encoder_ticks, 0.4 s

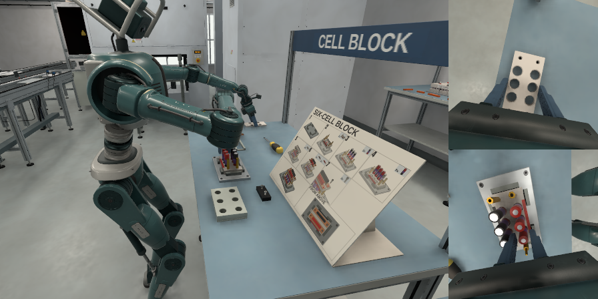R joints 74 31 -85 115 -103 93 -6, 369 -75 74, 0 0 -100, -100 0 0, 27. L joints 83 45 -105 58 -90 49 16, 638 392 20, 37 0 -93, 0 -100 0, 61. Torso joints 429. Base. Camera 208 -950 484, 16 89 -42, 98 -18 -1
2893,2399,1083,3362,872,3107,1977,27,2993,2562,853,2712,1029,2610,2226,61,429,0,0,2048

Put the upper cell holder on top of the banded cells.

2938,2437,1124,3377,936,3142,1891,22,3049,2602,857,2813,1008,2654,2244,52,429,0,0,2048
